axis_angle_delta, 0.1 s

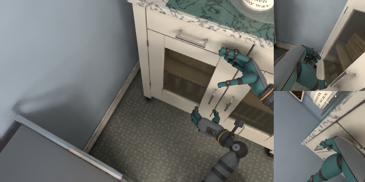R 536 -18 838, 46 89 0, 88 -45 12, 96, tips 15 -12 123, 21 106 124, 4 106 125, -13 107 122, -28 104 102. L 517 -19 506, 77 -36 -54, -43 -90 -2, 58, tips 15 -11 125, 21 -85 126, 4 -82 125, -12 -82 121, -27 -83 111. Camera 237 297 1475, 43 -5 -90, -29 -95 -8

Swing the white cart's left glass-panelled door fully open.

right position: 0.0 0.0 0.0; rotation: -0.51 -0.75 0.42 0.1
left position: -0.1 -2.0 -2.2; rotation: -0.02 0.98 0.18 2.8; gripper: 5.3; thumb: 0.0 -0.3 0.0; index: 0.0 0.3 0.0; middle: 0.0 0.2 0.0; ring: 0.0 0.2 0.0; little: -0.1 -0.8 -0.2
